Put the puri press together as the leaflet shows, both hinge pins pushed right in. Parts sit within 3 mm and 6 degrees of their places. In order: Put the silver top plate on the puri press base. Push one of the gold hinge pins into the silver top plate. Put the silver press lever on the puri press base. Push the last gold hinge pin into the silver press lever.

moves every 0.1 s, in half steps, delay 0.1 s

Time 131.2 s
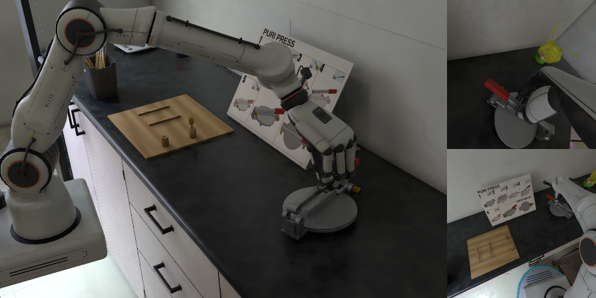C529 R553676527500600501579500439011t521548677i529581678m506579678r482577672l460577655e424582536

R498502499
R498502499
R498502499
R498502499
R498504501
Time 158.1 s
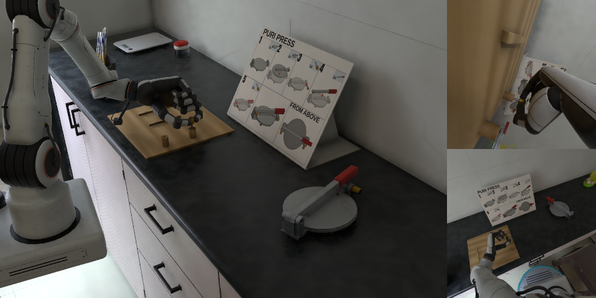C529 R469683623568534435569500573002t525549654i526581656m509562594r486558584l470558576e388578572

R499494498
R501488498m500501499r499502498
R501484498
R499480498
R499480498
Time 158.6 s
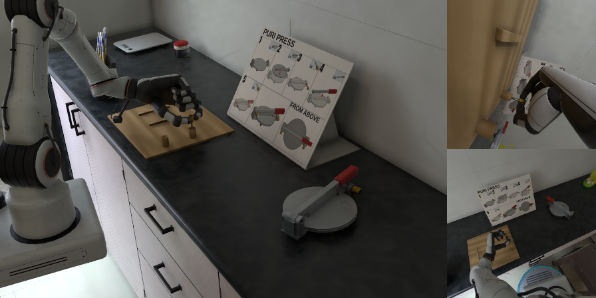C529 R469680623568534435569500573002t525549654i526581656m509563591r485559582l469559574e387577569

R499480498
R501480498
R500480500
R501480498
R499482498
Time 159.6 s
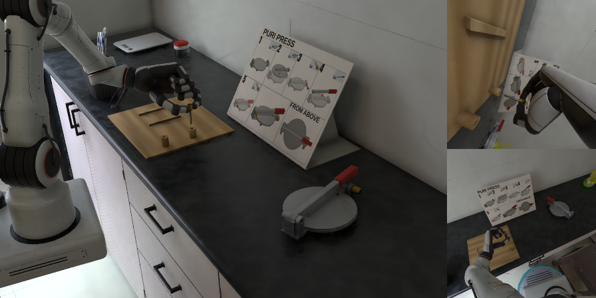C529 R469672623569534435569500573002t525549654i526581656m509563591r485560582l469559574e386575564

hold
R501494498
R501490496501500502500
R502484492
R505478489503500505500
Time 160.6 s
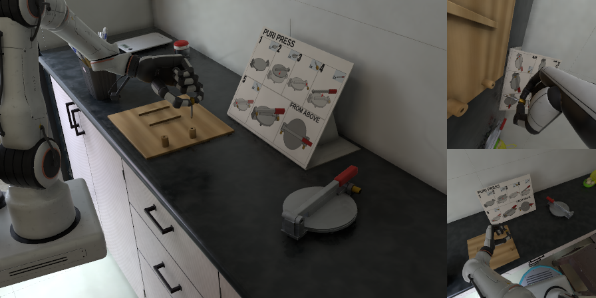C529 R473664617562544435570508571002t525549654i526581656m509563592r485560582l469559574e385571551

R528482462505506526500
R531484457506504531500
R536486454505506533500
R539486451505506533500
R544488448507506533500
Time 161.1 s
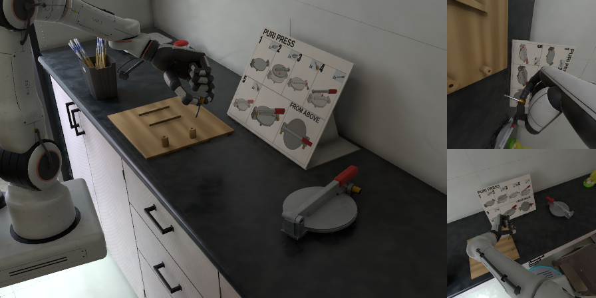C529 R481662606542562434569526568002t525549654i526581656m509563592r485560582l469559574e384570542

R546490442509508534500
R547492439511508532500
R547492437513506529500
R548492433516508525500
R548494426516508523500
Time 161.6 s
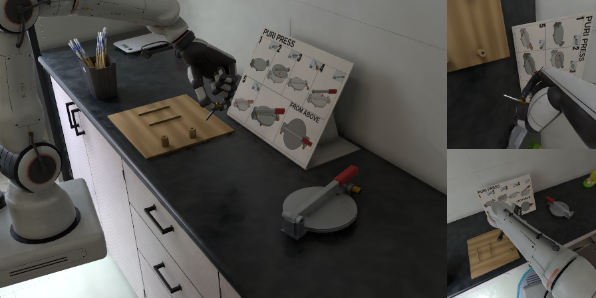C529 R492661591520576438564538567002t525549654i526581656m509563592r485560582l469559574e387570540

R549494423519508522500
R547496424520510518500
R547496424518510516500
R548496420519510512500
R549498418522510510500
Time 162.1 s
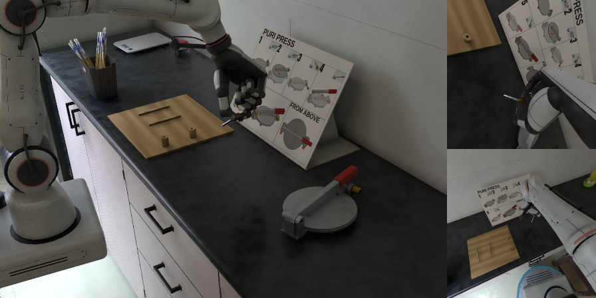C529 R504661571499588452562538569002t525549654i526581656m509563592r485560582l469559574e394571538

R547498418522510510500
R547498416523510509500
R546500413521508508500
R546502413521508508500
R545504415521508506500
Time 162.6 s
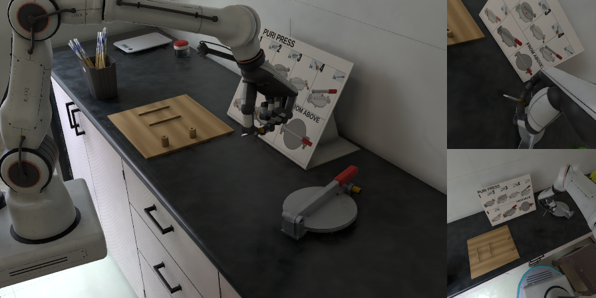C529 R518661547486596475565528571002t524549654i526581656m509563592r485560582l469559574e407574534

R543502415522506504500
R542502412522504504500
R542504412522504504500
R542506410522504502500
R542508410522504502500
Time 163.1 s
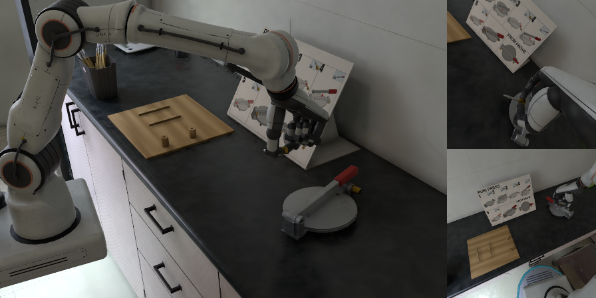C529 R530662524482598497567515573002t524549654i526581656m509563592r485560582l469559574e424582522

R541508410523504500500
R539512409521502500500
R536516412521502500500
R533524420519502499500
R529534429516502501500
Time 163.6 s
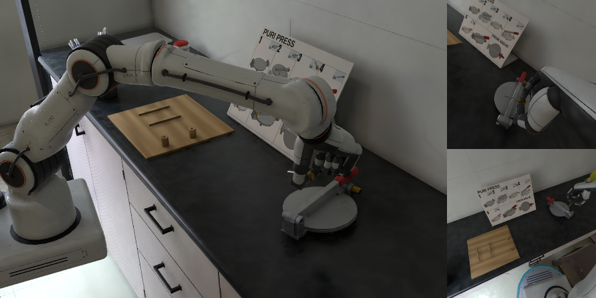C529 R540665502482597516568501573002t524549654i526581656m509563592r485560582l469559574e440600504

R523540442515502500500
R517548455511502499500t502503499
R513550470508502500500
R507548481
R503544488502500501500
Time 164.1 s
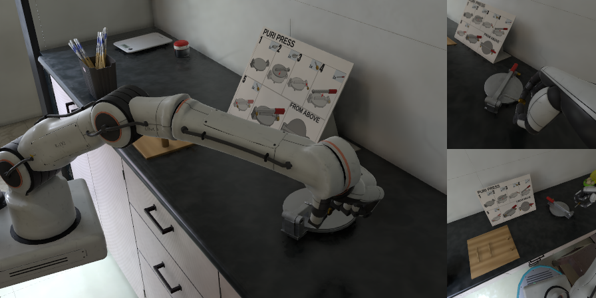C529 R546678489482594528569492572002t526549654i526581656m509563592r485560582l469559574e448618494

R499536496502500499500
R499528498
R498518499
R498510501
hold
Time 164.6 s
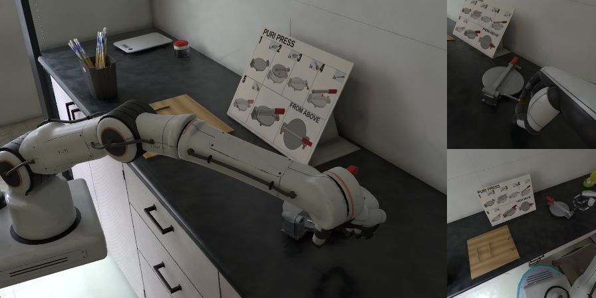C529 R547686488482594530569491572002t526549654i526581656m509563592r485560582l469559574e449621493

hold
hold
hold
hold
R495496503
R494496505
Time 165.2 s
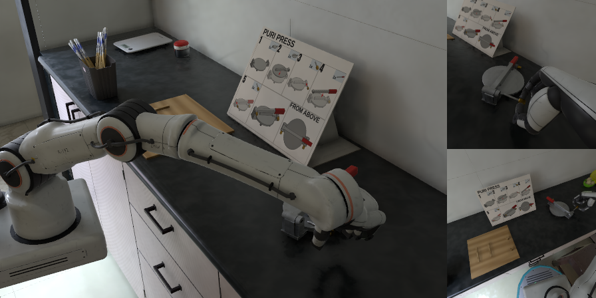C529 R547687488482594529569491571002t526549654i526581656m509563592r485560582l469559574e449621493

hold
hold
hold
hold
R496500501
R496502501500498500500t500503499
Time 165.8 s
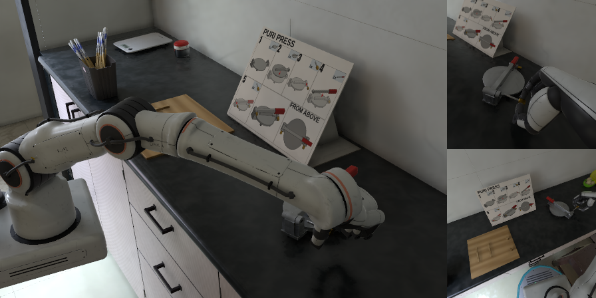C529 R546687489482594529569491572002t526549654i526581656m509563592r485560582l469559574e449620493

R495502503
R495500503
R493498504500498500500
R493498504
R492500506
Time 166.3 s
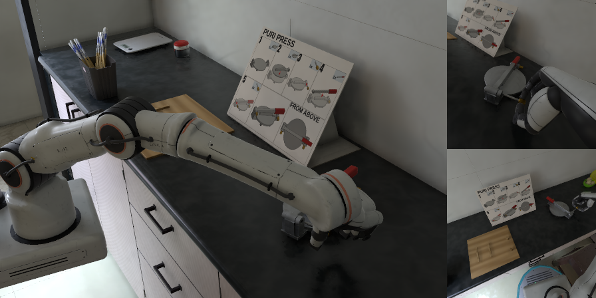C529 R545688489481594529568491573002t525549654i526581656m509563592r485560582l469559574e449619493

R492498506
R493498504
R494496505
R494498505
R493498504
